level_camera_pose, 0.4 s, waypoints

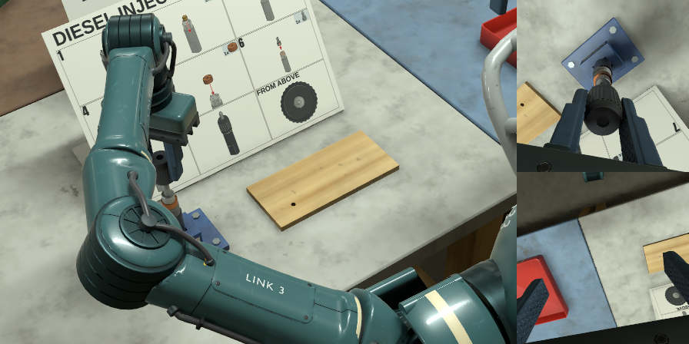R 295 611 886, 0 100 0, -88 0 -47, 110. L -187 806 805, 0 100 0, -94 0 35, 30. Base. Camera 978, -5 71 70, 100 7 0
R574653472500600500412500453110 L453701451500600500406500535030 B500500500

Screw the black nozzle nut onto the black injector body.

L453703451500600500406500535025
